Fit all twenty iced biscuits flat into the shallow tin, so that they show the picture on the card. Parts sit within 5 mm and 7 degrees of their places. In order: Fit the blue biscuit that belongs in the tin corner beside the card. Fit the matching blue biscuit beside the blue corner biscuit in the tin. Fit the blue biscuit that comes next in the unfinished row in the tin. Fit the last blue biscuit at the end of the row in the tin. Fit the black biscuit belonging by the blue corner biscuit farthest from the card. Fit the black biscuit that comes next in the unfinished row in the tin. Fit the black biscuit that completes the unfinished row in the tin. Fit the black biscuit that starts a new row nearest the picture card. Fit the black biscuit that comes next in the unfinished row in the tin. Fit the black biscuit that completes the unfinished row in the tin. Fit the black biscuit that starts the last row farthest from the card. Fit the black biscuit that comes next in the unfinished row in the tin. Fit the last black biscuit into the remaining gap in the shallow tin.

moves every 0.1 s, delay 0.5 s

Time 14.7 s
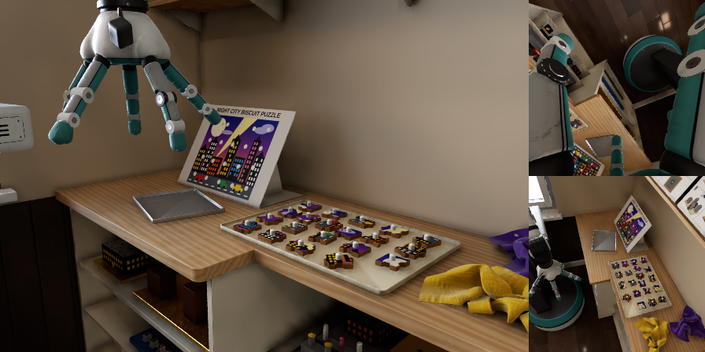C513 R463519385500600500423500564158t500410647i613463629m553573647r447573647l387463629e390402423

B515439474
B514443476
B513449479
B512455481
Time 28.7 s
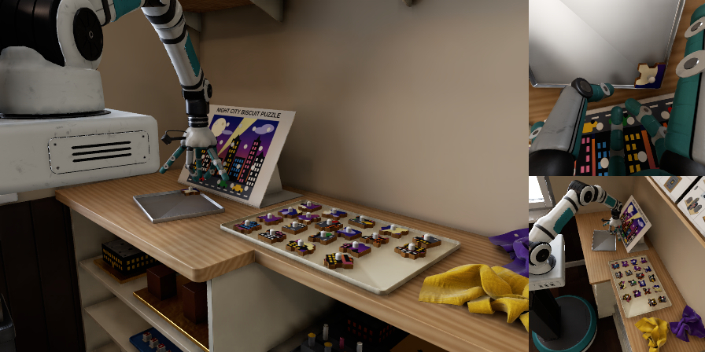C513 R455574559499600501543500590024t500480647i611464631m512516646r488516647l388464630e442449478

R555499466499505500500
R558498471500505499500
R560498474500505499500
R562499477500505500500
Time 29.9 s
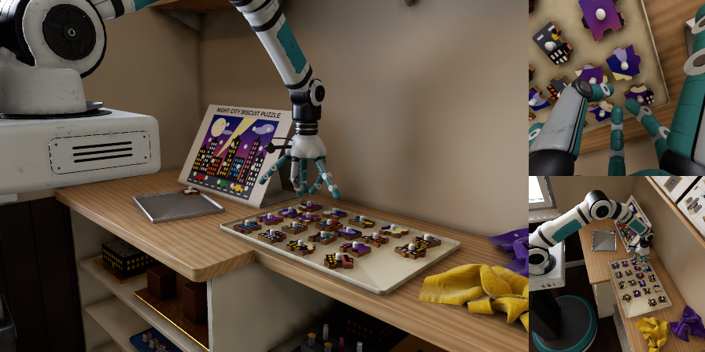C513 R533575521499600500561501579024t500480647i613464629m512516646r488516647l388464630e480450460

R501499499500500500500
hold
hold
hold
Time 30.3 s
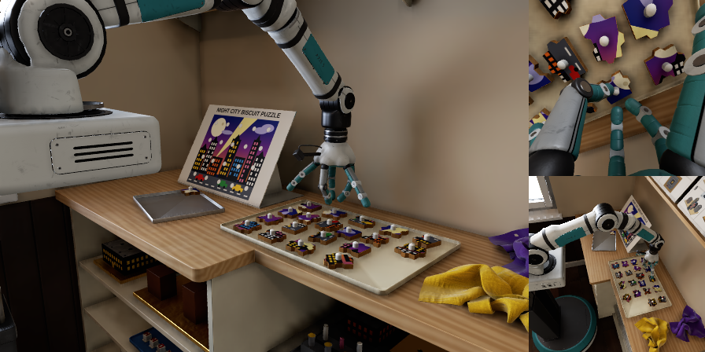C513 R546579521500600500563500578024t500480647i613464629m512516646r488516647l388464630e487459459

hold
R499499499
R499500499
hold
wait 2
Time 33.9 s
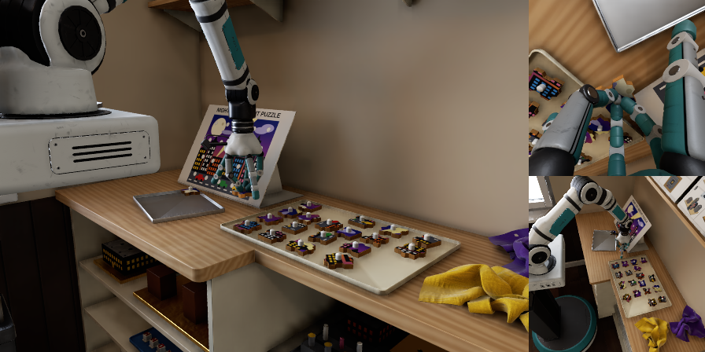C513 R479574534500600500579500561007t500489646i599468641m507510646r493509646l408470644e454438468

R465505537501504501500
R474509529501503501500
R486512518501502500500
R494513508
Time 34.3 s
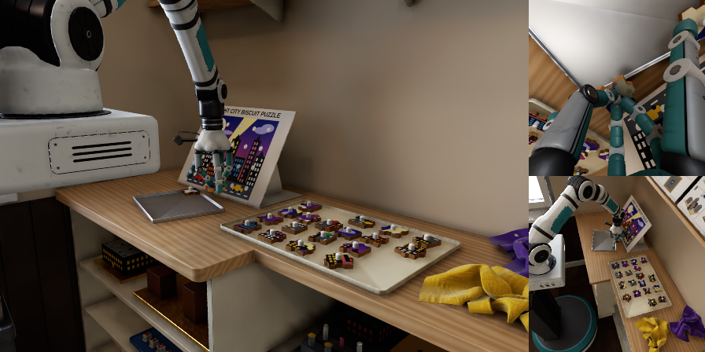C513 R458574551500600500584500554007t500489646i599468641m507510646r493509646l408470644e443444475

R498511502
R500508499
R500503499
hold
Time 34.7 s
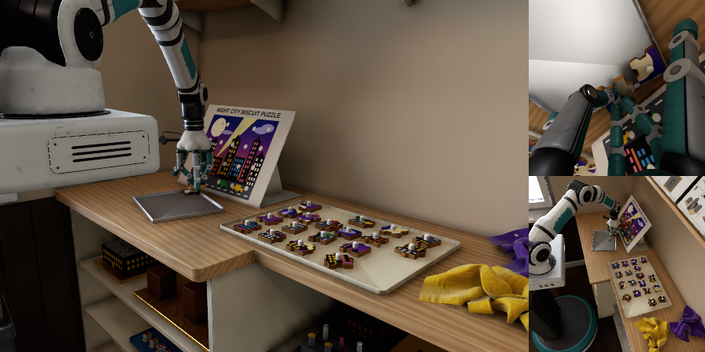C513 R446578564500600499587500549007t500489646i599468641m507510646r493509646l408470644e437456482

R500499498
hold
R500499499500501500500
hold
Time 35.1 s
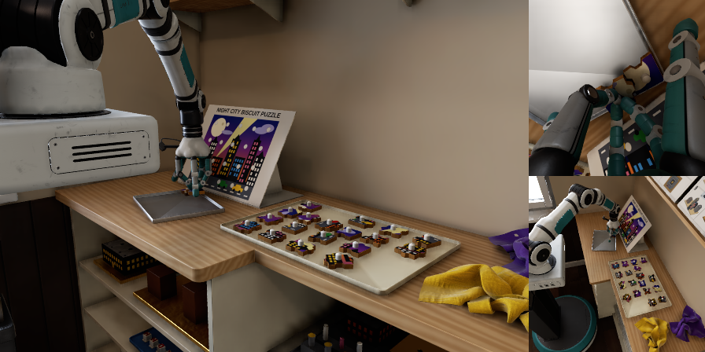C513 R446582565500600500587500549007t500489646i599468641m507510646r493509646l408470644e437459483

R500498498500498500500
R500498498500496500500
R500499499500496500500
R499500499
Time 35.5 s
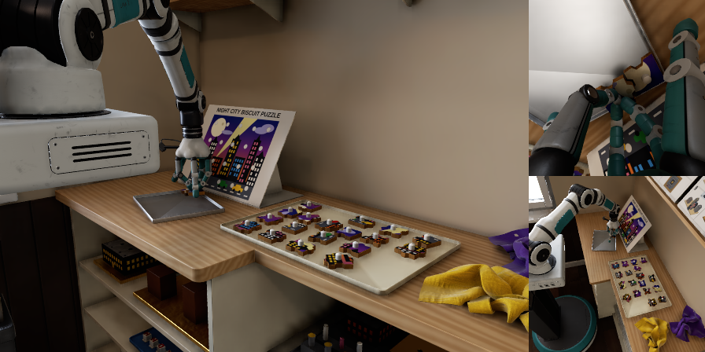C513 R446582565500600500587500549007t500489646i599468641m507510646r493509646l408470644e437459483

R499501498
R500503498
R500504499
R500504500500499500500
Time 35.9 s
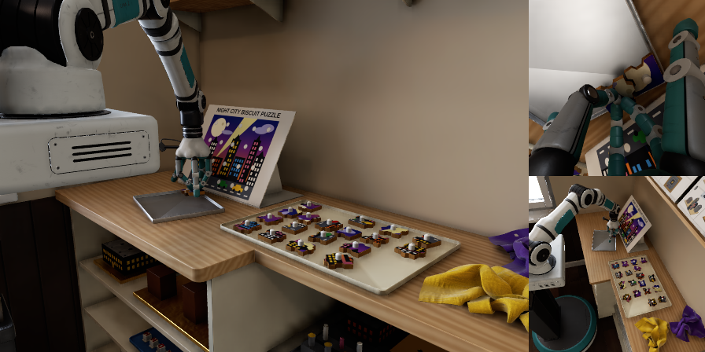C513 R446582565500600500585500552007t500489646i599468641m507510646r493509646l408470644e437460483

R500503500
R500501499
hold
hold
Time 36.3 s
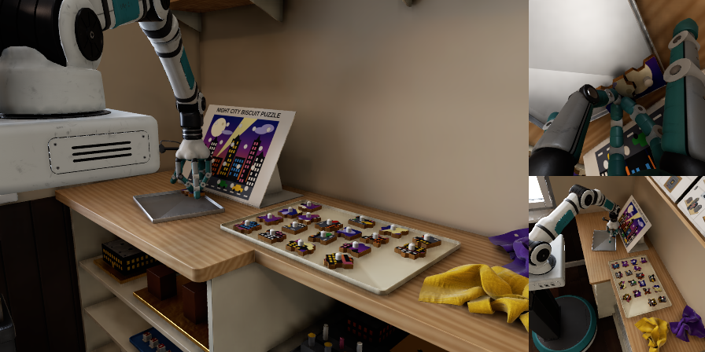C513 R446584565500600500585500553007t500489646i599468641m507510646r493509646l408470644e437461483

R500500499t500506497m496495497r504496497
Rt500502499i501500500m499499499r501499499
Rt500499500m500501500r500501500
Rm500501500r500501500
Rm500501500r500501500
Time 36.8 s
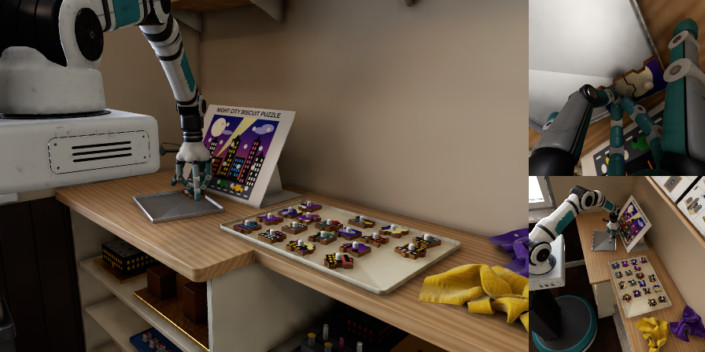C513 R446585566500600500585500553007t500489646i599468641m507510646r493509646l408470644e437462484

Rt500499500i499500501m501501500r499501500
R499495499t500497499m502503499r498503499
R499489499t500492500i505498497m504505500r496505500l492498495
R501483497t500493500i507498495l488496492
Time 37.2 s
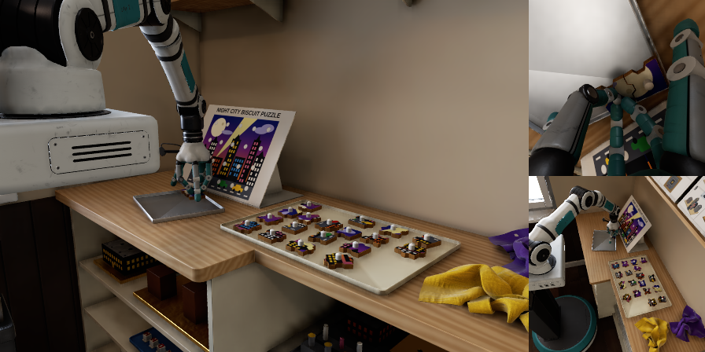C513 R446586566500600500585500553011t500487646i599468640m508511647r492511647l408470644e437462484

R506479493i509497493l487496492
R516479484500499500500i505498496l488496491
R526481475i504499496l490497492
R538488466500498500500i504499496r500501500
R547494461500498500500l496499496
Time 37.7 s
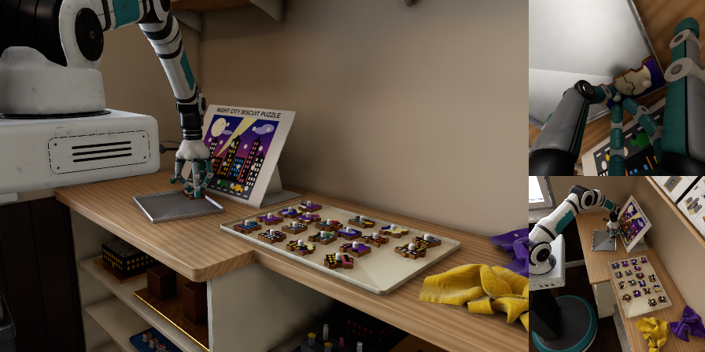C513 R446581565500600500584500553023t500480646i604466637m512516647r489515646l400467639e437459483

R551498458500498500500i504499496
R551499458500498500500
R552499458500498500500
R553498459499498500500
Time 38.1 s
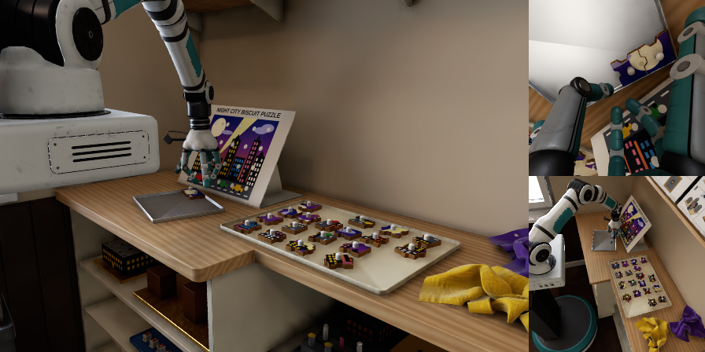C513 R457575556500600500583500555025t500479646i607465635m512516647r488516647l389464631e443448477

R555498460499498500500
R555500462500497499500
R555500464500497499500
R556499466
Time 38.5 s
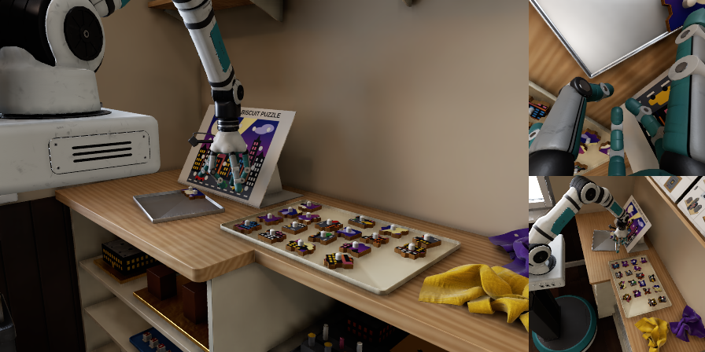C513 R480575538499600501582500558025t500479646i606466635m512516647r488517647l388464629e455440469

R557499467499498500500
R558499468
R558499468500498499500
R559499468500498499500
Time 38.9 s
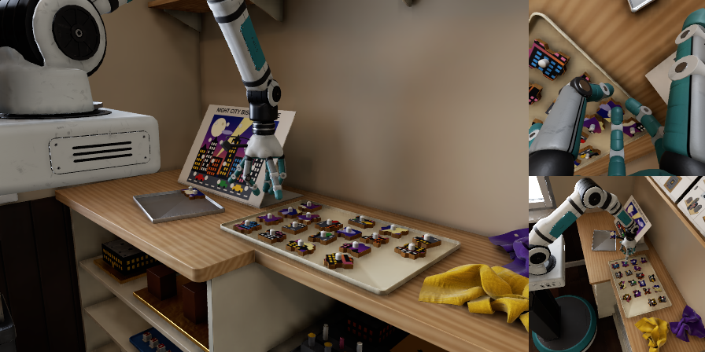C513 R505575522499600500579500561025t500479646i606466635m512516647r488517647l388464629e468438462

R560499468500498499500
R561500469500498499500
R560501471500498500500
R557503474500498500500
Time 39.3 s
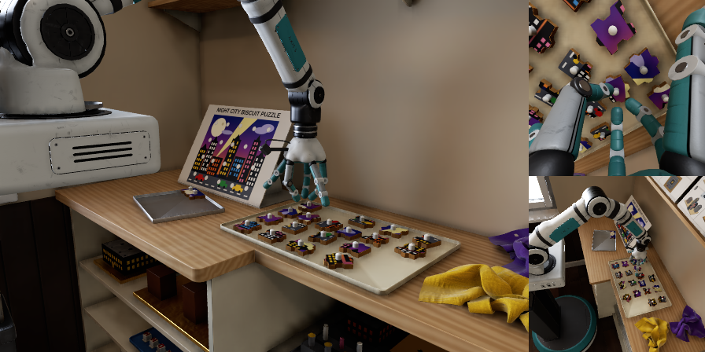C513 R531575509499600500578501563025t500479646i606466635m512516647r488517647l388464629e480442454

R548507479500498499500
R536509485
R522508491
R511505496
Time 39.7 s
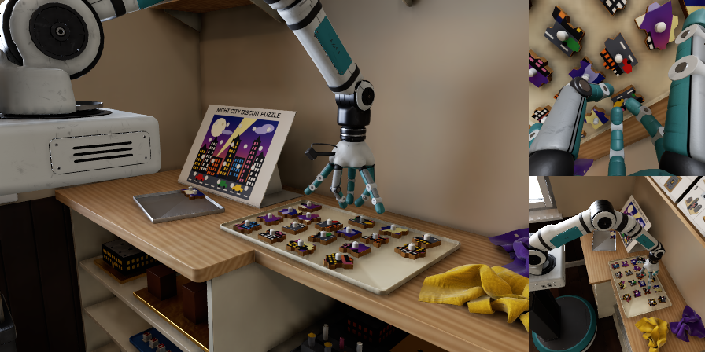C513 R561575495499600500575501566025t500479646i606466635m512516647r488517647l388464629e493450447

R504502498
hold
hold
hold
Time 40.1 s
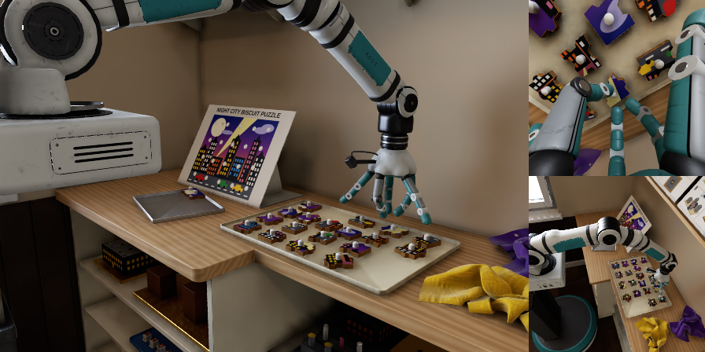C513 R575579489499600500574501567025t500479646i606466635m512516647r488517647l388464629e501462444

R499502499500499500500
R499506499t500501501i506498494m499499500r501499500
R499511499t500501499m499499499
R499514499t500504498i505498496m497496498r503496498l502501502
R499511499t500502500i505498495m498498500r501498500l499500500
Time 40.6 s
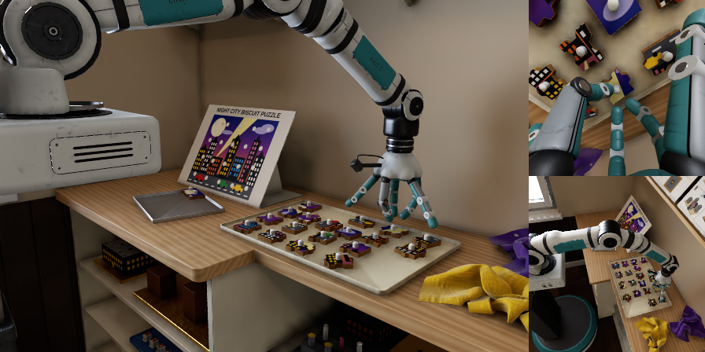C513 R576579489500600500574500567025t500479646i606466635m512516647r488517647l388464629e501464443

R500504499t500505501m498497500r502496500
R499501498t500507501i503499497m498498501
Rt500504500m498497500r503497500
Rt500504500m497496500r503496500
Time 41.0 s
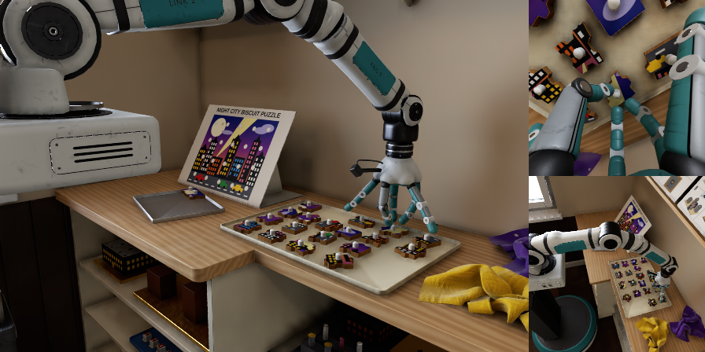C513 R576584489499600500574501568022t500481645i608465633m511515646r489515646l388464629e502467444

R500498499t500501500m500499500r501500500
R500494500t500505497i498501502m498497497r502497497l502500502
R499489500t500509494i494502505m495494495r504494495l505501505
R496484500t500510494i494502505m494493495r505493495l506502505
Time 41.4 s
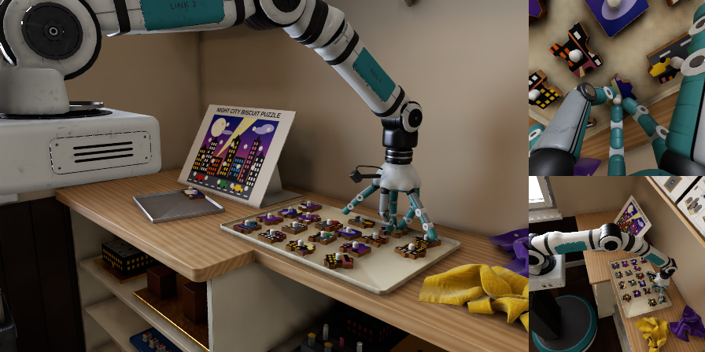C513 R576586489500600500574500568012t500487646i613463629m509512647r491512646l387464629e502468444

R492480501500501500500i494502505l507502506
R480479505500502500500i494502505m495493495l506502505
R466481509500503500500i494502505l506502505
R452488515500504500500i494502504l506502505
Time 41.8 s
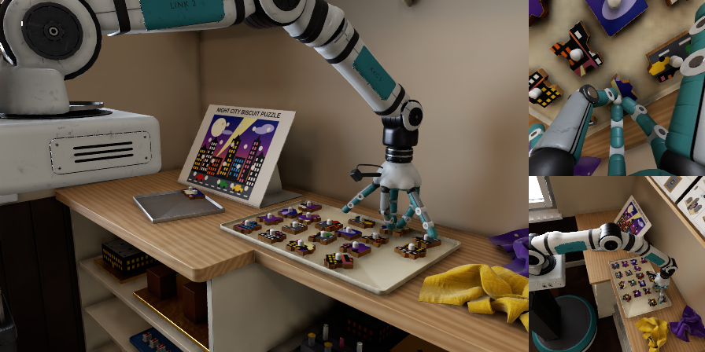C513 R576584489500600500574500568009t500489645i611464631m508510646r493510645l388464630e502466444

R442494520500504500500i494502504
R437497523500504500500i494502504
R436498524500505501500i493502504
R436499526500505501500i493502504r505493496
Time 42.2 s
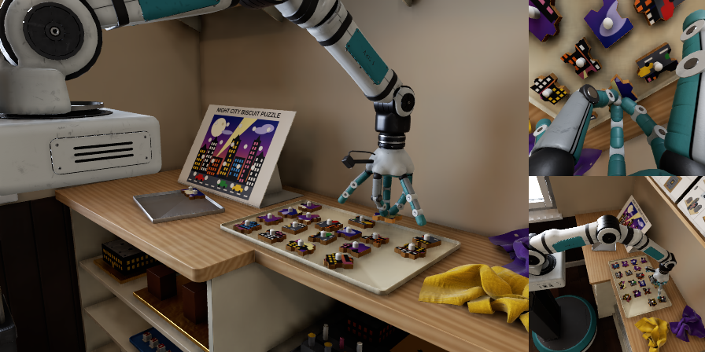C513 R565575492500600500576500565008t500490645i603467638m507510645r493510645l397466638e497455445

R436499528500505501500
R437498529500505501500i496501502m494494496
R438497529500505501500
R439498530501505500500
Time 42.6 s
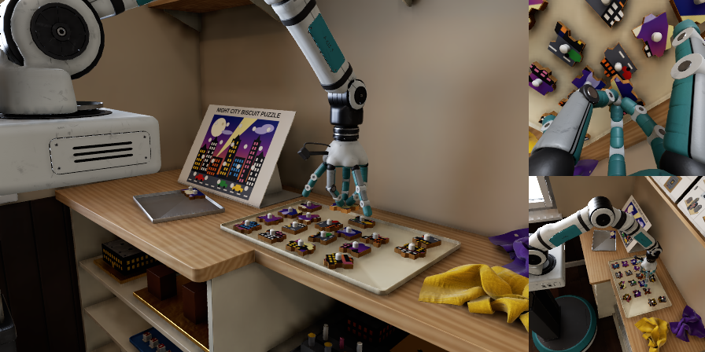C513 R540574501500600500580500560008t500490645i596469642m507510645r493510645l401468641e485442450

R439499532501505500500
R441499535500505501500
R442499537500505501500
R444499538501505501500
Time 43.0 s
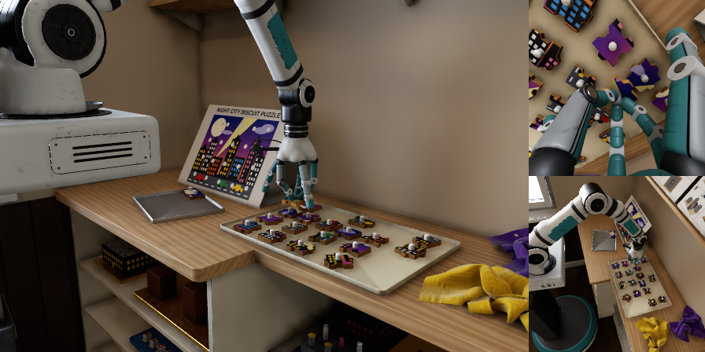C513 R509574516500600499585500553008t500490645i591470645m507510646r493510646l402468641e471436458

R445500537501505501500
R447501538500505500500
R449502538500505500500i499501500r506494495
R457505533501504501500
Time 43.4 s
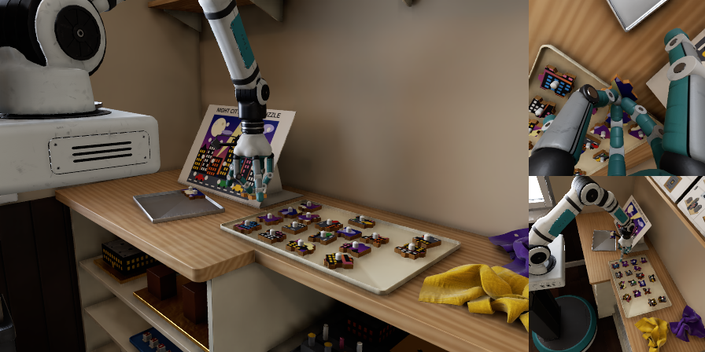C513 R483574532500600499589500546008t500490645i590470645m507510646r493510646l402468641e457437466

R467508525501503501500
R480511514
R491512507
R498511502
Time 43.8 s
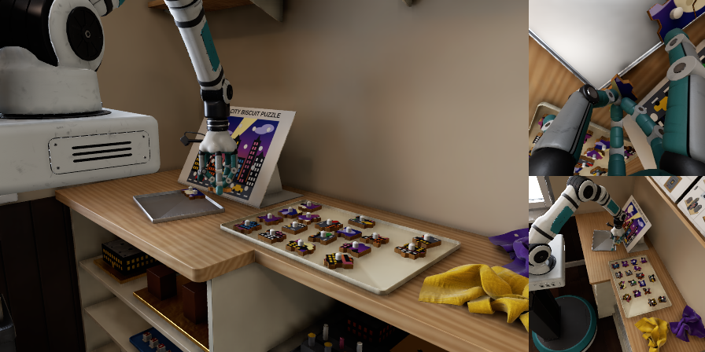C513 R462575546500600499592500540008t500490645i590471645m507510646r493510646l402468641e445442474

R499508500501500500500
R500503499
hold
hold
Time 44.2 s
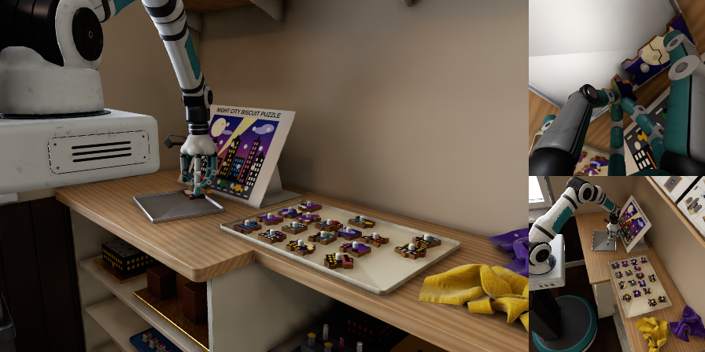C513 R452580554500600499593500537008t500490645i589471645m507510646r493510645l402468641e440450478

hold
hold
hold
R499499498500501500500
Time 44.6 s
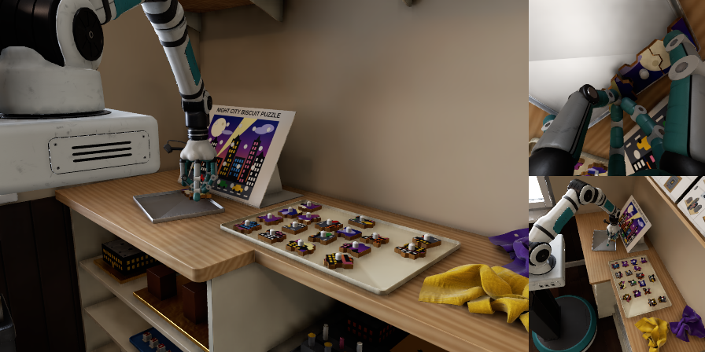C513 R452582555500600500593500537008t500490645i589471645m507510646r493510645l402468641e440451479

R499499498500502500500
R499500499
R500501499
R500503499
R500504499
R500504500
R500504501
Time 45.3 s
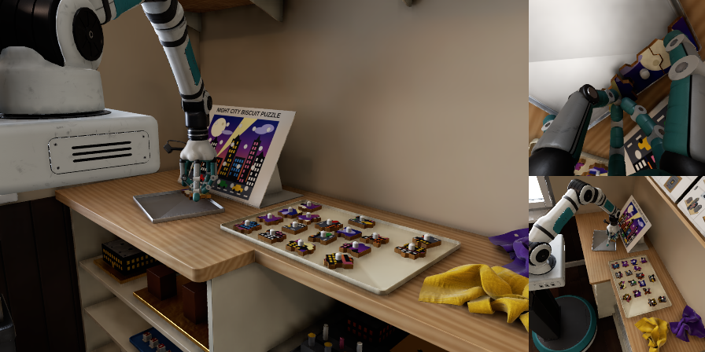C513 R452582555500600500593500536008t500490645i589471645m507510646r493510645l402468641e440451479

R500503501
hold
hold
Rr506495496
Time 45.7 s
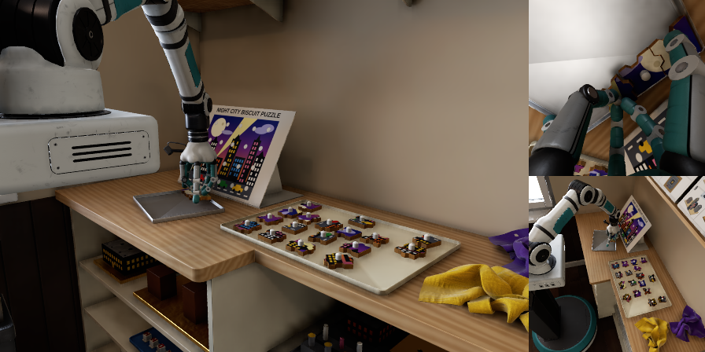C513 R452584555500600500593500535008t500490645i589471645m507510646r493510645l402468641e440453480

R500499498t500504498m497497498r503498498l499500500
R500499497t500499500m499500500r499500500
Rm500501500
R499499499m501501500r500501500
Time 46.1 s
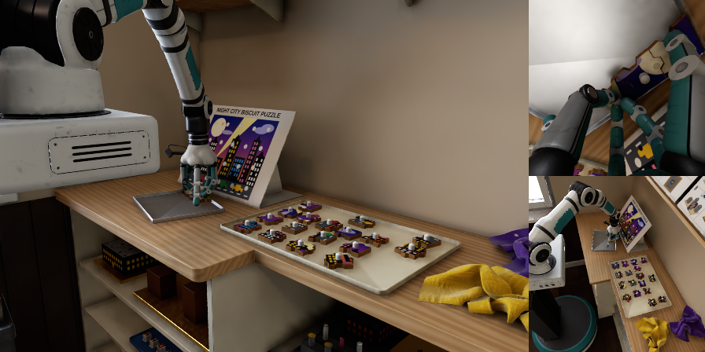C513 R452586555500600500593500535008t500490645i589471645m507510646r493510645l402468641e440454480

Rt500500499r500501500l501500501
R500498499t500498500i502499499m501501500r499502500l500500501
R500495498t500493500i504499498m504505500r497505500l498499499
R500490498t500493501i512496493l493498494
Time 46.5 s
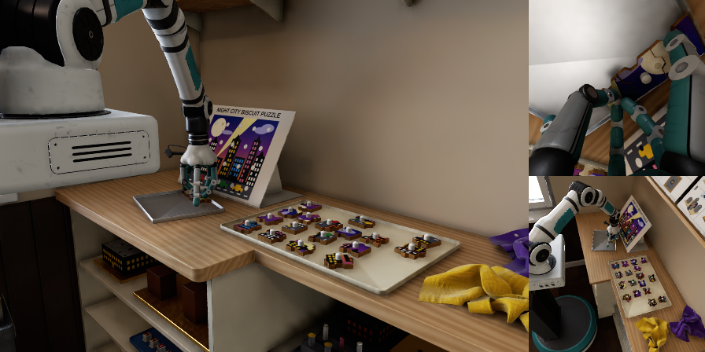C513 R452586555500600500593500535010t500488646i589471645m508511646r492511646l402468641e441454480

R501484496500498500500i513496492l495498496
R505479493500495500500t500497501i516495489l490497492
R514479484500486500500i512496491r499501501l491497492
R524481476500476500500i509497493
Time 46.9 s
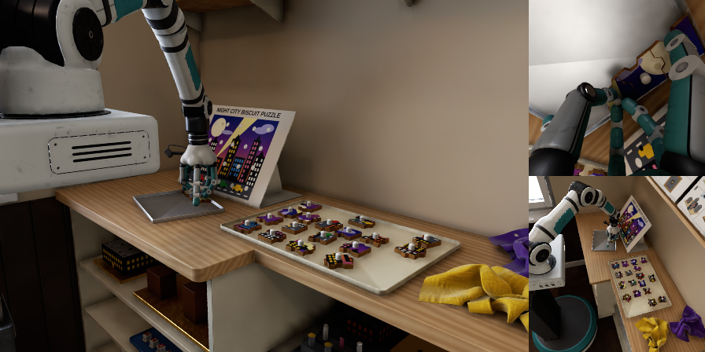C513 R452585555500600500593500535015t500485646i591471644m509513646r491513646l401468641e440454480

R533488468500468500500i505498496l496499496
R539495464500462500500
R543498466500459500500
R546498470500458500500
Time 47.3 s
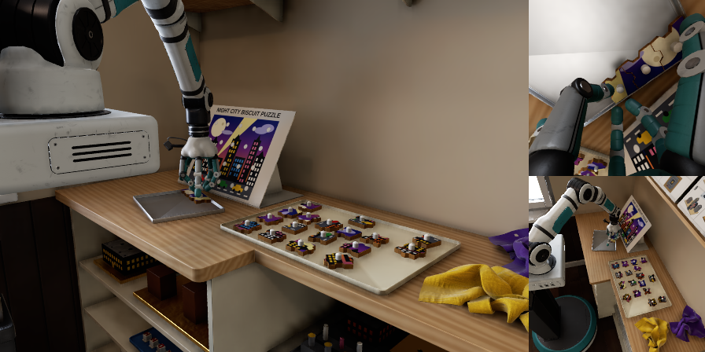C513 R454578552500600500589500545025t500480647i607465633m512517646r489516646l392465633e442446477

R548498473499458500500
R549498475499459499500
R549499478500459499500
R550501482500458500500
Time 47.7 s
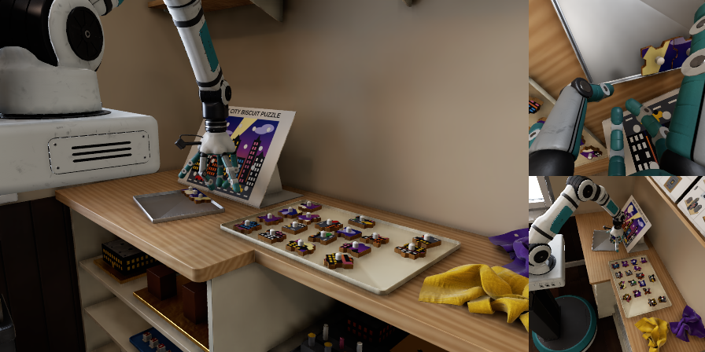C513 R474575537499600500545500589025t500480647i612463629m512517646r488517647l388464630e450439470

R550504486500459500500
R546507490500465499500
R538509492500472499500
R524508495500482499500
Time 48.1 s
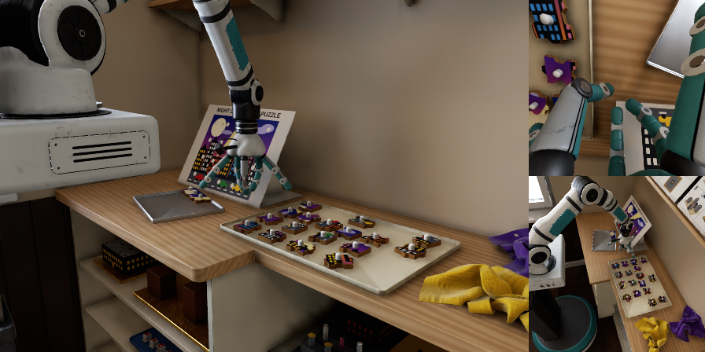C513 R493575528500600500492500600025t500480647i612463629m512517646r488517647l388464630e462438465

R512506498500491499500
R504502499
hold
hold
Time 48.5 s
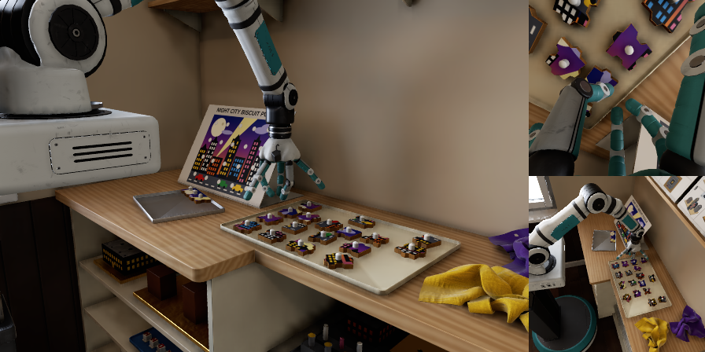C513 R514578524499600500439500580025t500480647i612463629m512517646r488517647l388464630e472444463

R500502498
R501506497t500502500r501498500
R501511497t500502499r501498499
R501513498t500505498i498501502m498497499r503496498l502500502
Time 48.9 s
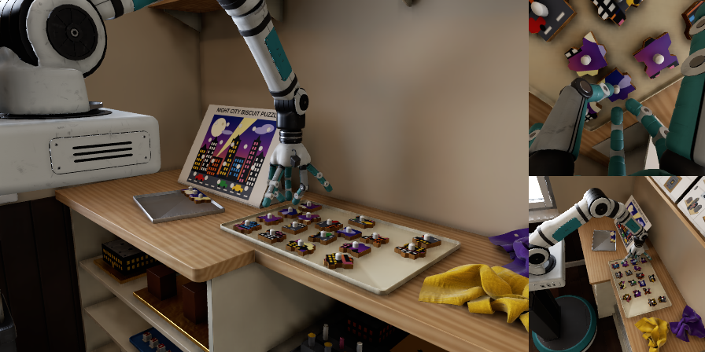C513 R516580523500600499436501577025t500480647i612463629m512517646r488517647l388464630e474446463

R501510499t500503500i501500500m499498501r502498500l499499500
R500504499t500503501m497496501r502497501
Rt500503501m497496501r502497501
R499499498t500504500m497496500r503496500
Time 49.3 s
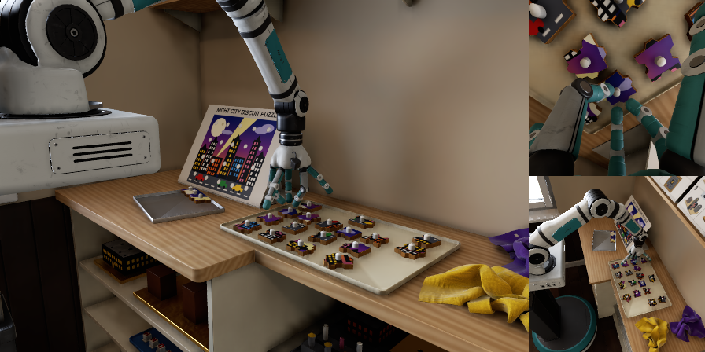C513 R517583523500600499436501577024t500481647i612463629m512517646r489516647l388464630e474448464

Rt500505500m496495500r503496500l499500499
R500499499t500504498i501500499m497496498r502496498l499500499
R501495499t500507496i498500502m496494496r504494496l502501501
R500490499t500509494i495501504m495493494r506492494l505502504
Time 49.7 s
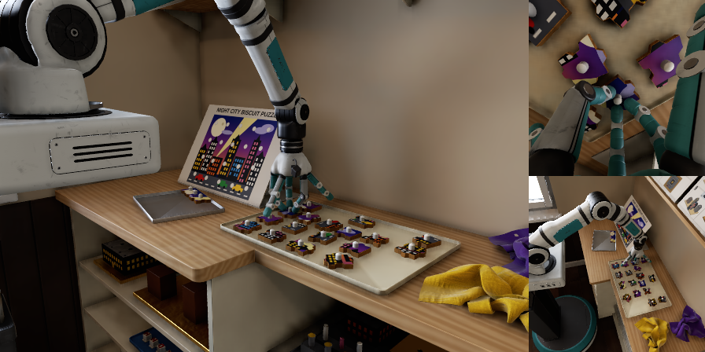C513 R517586523500600499436501577016t500485647i612464630m510513647r491513647l388463630e475450464

R497483497500498500500t500505497i493502506m497497497r503496497l507502505
R493479493500496500500t500505497i494502505r503496497l505502504
R481478485501492500500t500506496i494502505m497496497l502501502
R468481477500487500500r504495496
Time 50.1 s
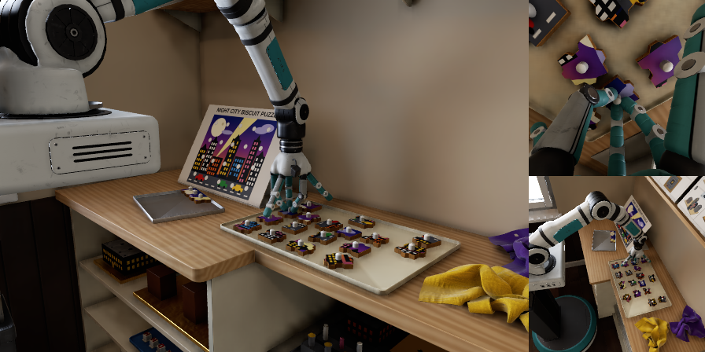C513 R517585523500600499436501577008t500488646i611464631m507510647r493510647l390464632e475450464

R456487472500481500500i496501503l500500499
R449493472500476501500m496496497
R447497480500473501500t500507496m496495496r504494496l502500501
R449499490499473500500t500509495m495494496r505493496l506502504
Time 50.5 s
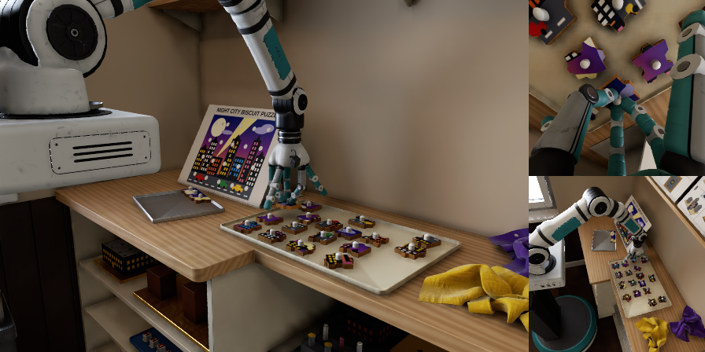C513 R513577520500600500431500572008t500489646i604466637m507510646r493510646l400468640e472441461

R453499502499473500500t500510495m494494496r505492495l507502504
R456499513500473501500l504501502
R459500523500473501500t500508495m495494496r505493495l502501501
R463500533500473500500t500509494m495493495r506492494l502501501
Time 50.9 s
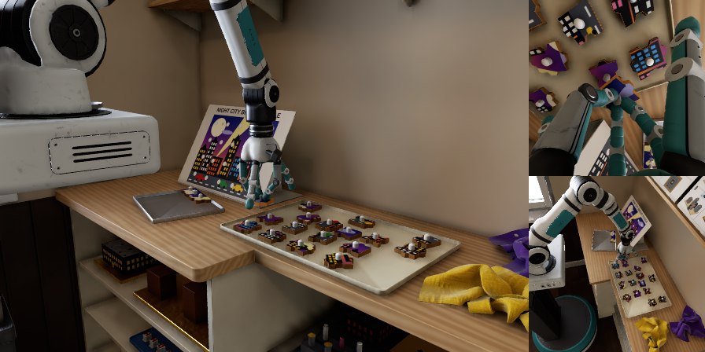C513 R492574509500600500410500545008t500489645i600467640m507510646r493510646l401468640e462429457

R468500544500474500500l503501501
R474501552500475501500r505492495
R480504550500479501500t500509495l502501501
R485507541501484501500
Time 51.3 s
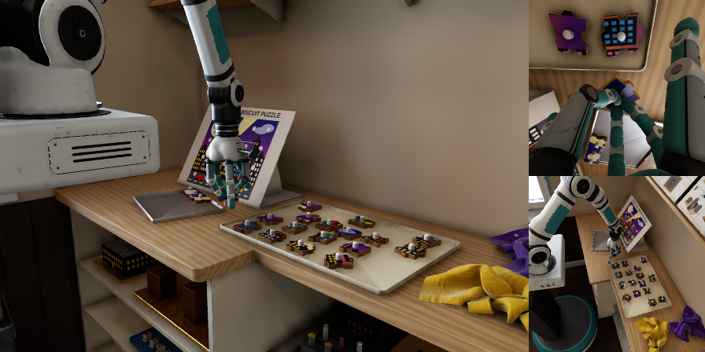C513 R472574514500600500400500504007t500489645i600467640m507510646r493510646l407470643e451427460

R491511526501490500500
R496513513501495500500
R499512504t500508496m495496497r504494496l501500500
R500508500t500506497m496497498r503495497
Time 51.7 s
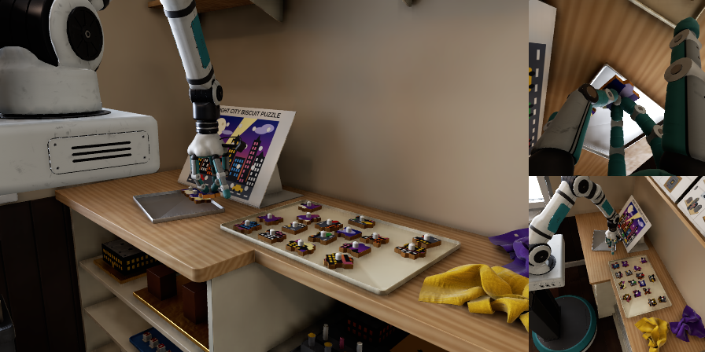C513 R460575535500600499405500468007t500489645i600467640m507509646r493509646l410471645e445436470

R500503499
R500500498
hold
hold
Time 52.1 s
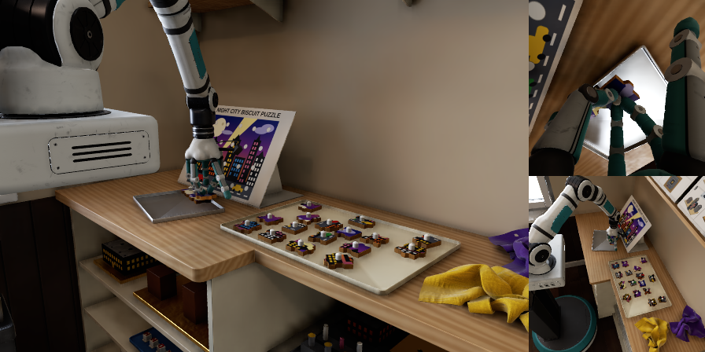C513 R457581543500600499409500458007t500489645i600467640m507509646r493509646l411471645e443444475

hold
R500499499500501500500
R500499498500503500500
R500500498
R500502498
